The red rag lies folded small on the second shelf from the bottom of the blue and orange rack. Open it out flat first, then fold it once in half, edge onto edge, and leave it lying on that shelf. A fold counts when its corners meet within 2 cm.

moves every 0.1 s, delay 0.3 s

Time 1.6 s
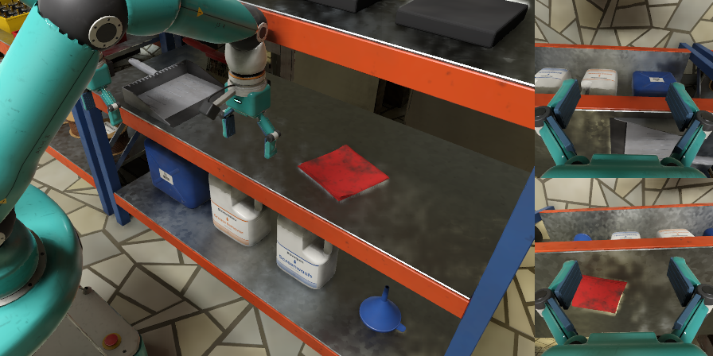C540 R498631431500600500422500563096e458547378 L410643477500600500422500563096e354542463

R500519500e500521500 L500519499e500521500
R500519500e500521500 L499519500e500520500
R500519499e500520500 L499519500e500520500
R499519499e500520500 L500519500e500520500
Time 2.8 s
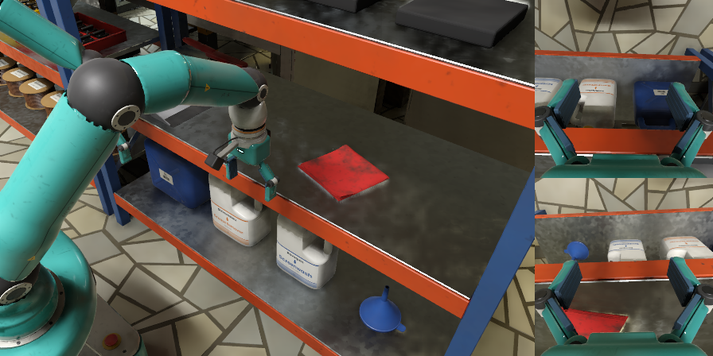C540 R498658431500600500422500563096e458574378 L410670477500600500422500563096e354569463

L500502500
R500500500
hold
hold
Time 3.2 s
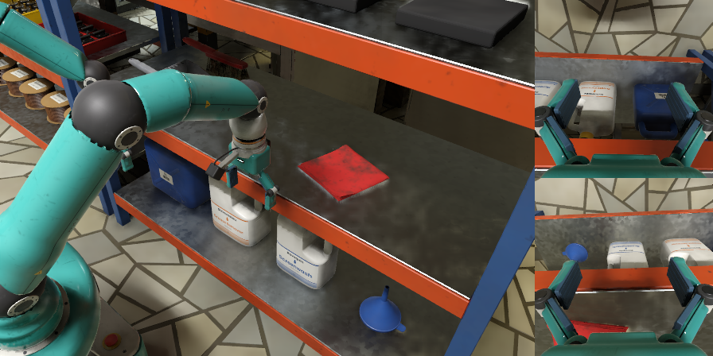C540 R498661431500600500422500563096e457579377 L410674477500600500422500563096e353574462

hold
R499494499501486496460 L503488501504516499460
R498490498503471493460 L506476503507533498460
R497487497503465492460 L506470504509539498460
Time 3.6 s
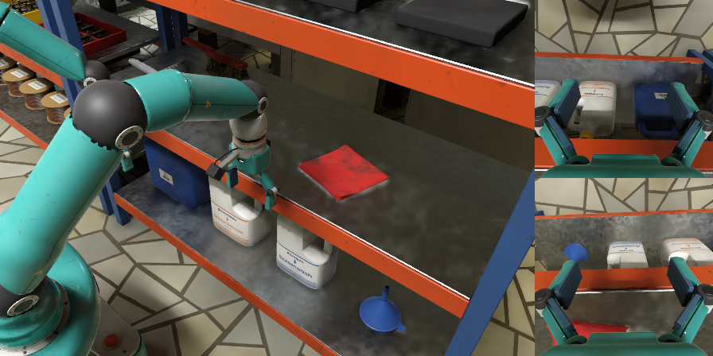C540 R498662431500600500422500563096e457579377 L410674477500600500422500563096e353574462

R499487498502465491460 L507471505509539499460
R499486500501466490460 L509472506510539500460
R500486500500466489460 L510473507512539501466
R502486502500466489500 L511476509513538502500
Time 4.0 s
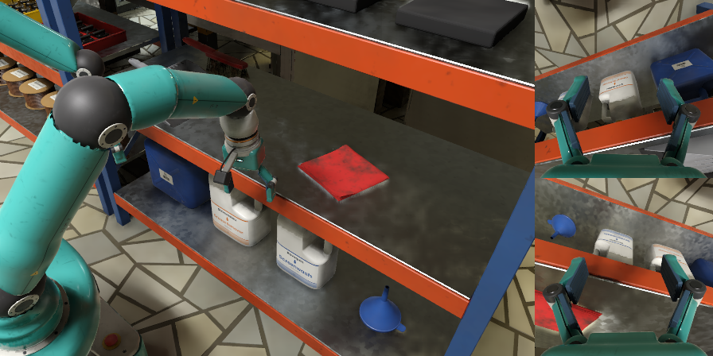C540 R498657430510599506403509520070e452575372 L412663479505599511465492593064e348570457

R504487505499467489500 L514478511513538502500
R506486508498468487500 L517481515513538502500
R508485510497469484500 L519483517514537502500
R509484511495469483500 L520484518516537503500
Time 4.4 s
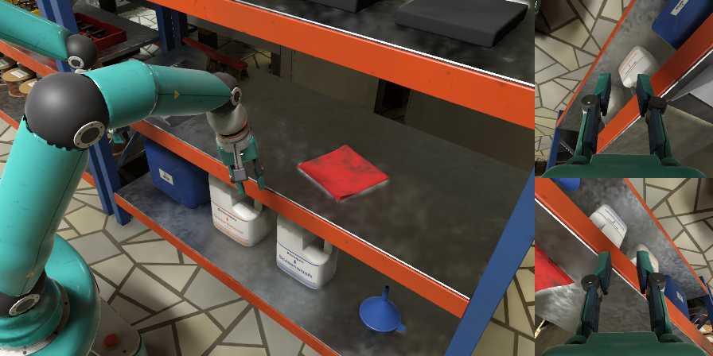C540 R499652432522597514408525471030e448571367 L417652483513596524522474594030e346568454

R510483512494470482500 L520484518518536503500
R511484513493471482500 L520483518518536503500
R512487514492471481500 L520484518518536504500
R513491517492471481500 L518486516521534506500
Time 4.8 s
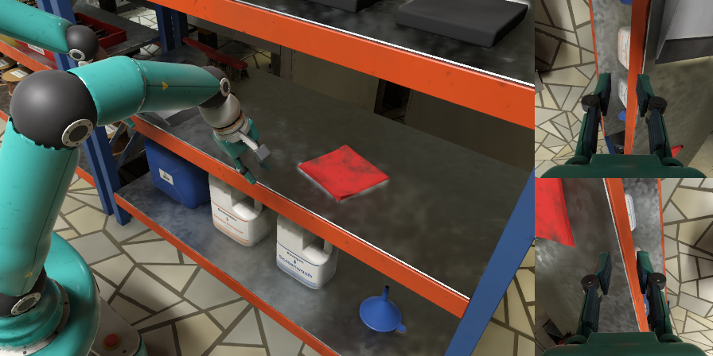C540 R503645437537590522440541432030e446570366 L426646491525590535568458559030e346568454

R513495518491471481500 L514489512523532507500
R515500519490472481500 L513490508523532508500
R516504521490474480500 L513489507524531509500
R519507524488475479500 L513490506525530509500
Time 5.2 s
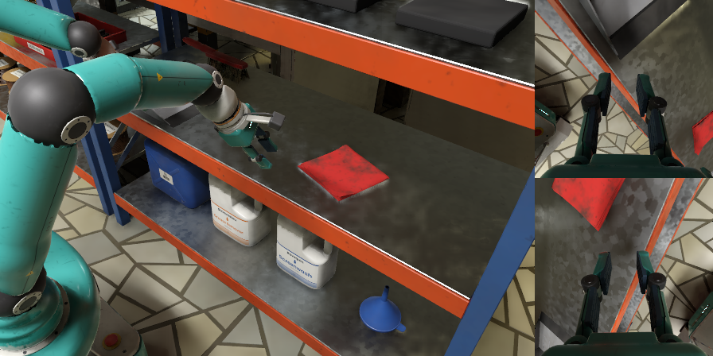C540 R508641444550581530488541410030e446570367 L434640498538581545590456504030e346568455

R520508526486476478500 L512491504525529509500
R520508527486477477500 L511492504526529510500
R518507525487479478500 L509492503525527509500
R512503516493487486500 L505494502515517505500
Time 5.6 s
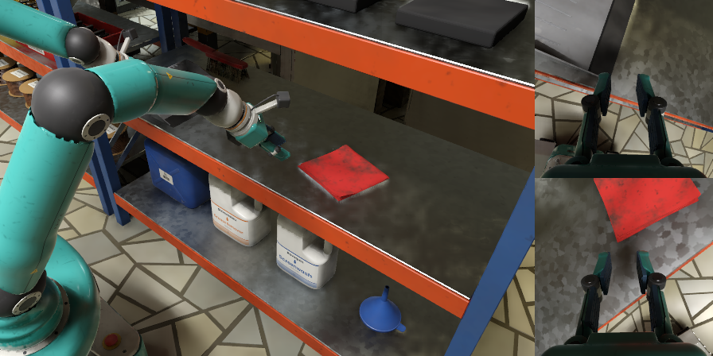C540 R516645454560570538534520408030e450574375 L439636501550569552584478450030e346568455

hold
R501498499500500499500 L500498500501500500500
R500499499
hold
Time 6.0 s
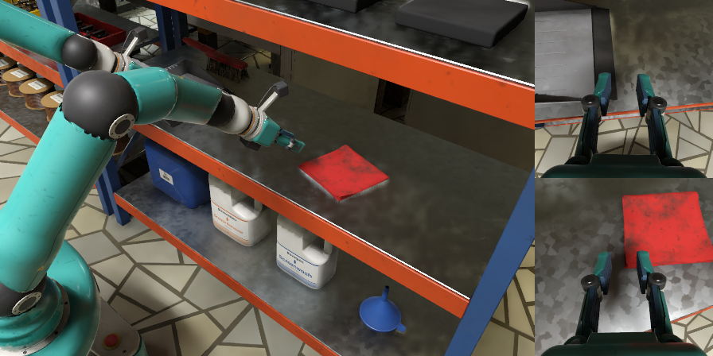C540 R521647462566562543554500416030e453577380 L442635502557562554568500427030e345568455

hold
hold
R500498499 L500498499
R500497499 L499497499
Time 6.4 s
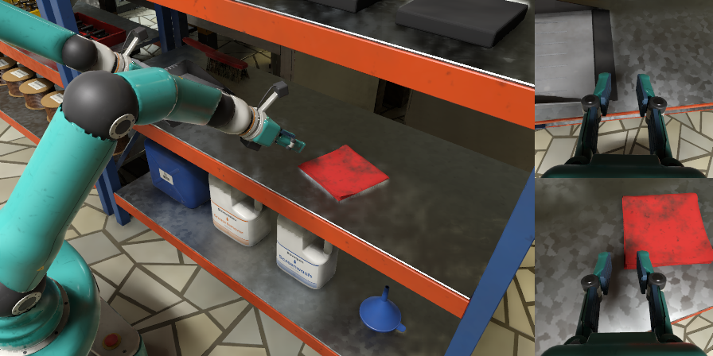C540 R521647462566562542554500416030e453577380 L442635502557562554569500427030e345568455

hold
hold
L500499500
hold
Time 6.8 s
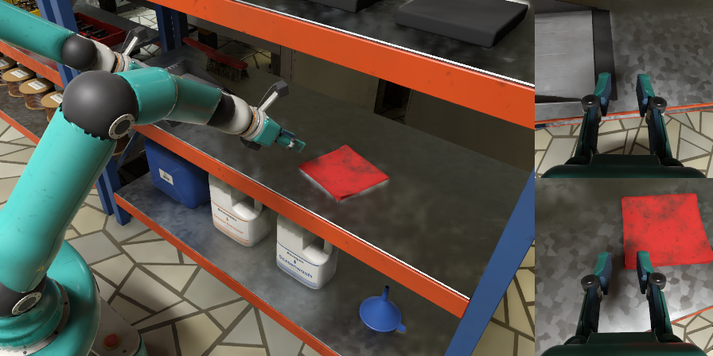C540 R521647461566562542554500416030e453577380 L442634502557562554569500427030e345568455

R506507498500500500486
R518522494500501500500
R522530494500502500500
R516526500
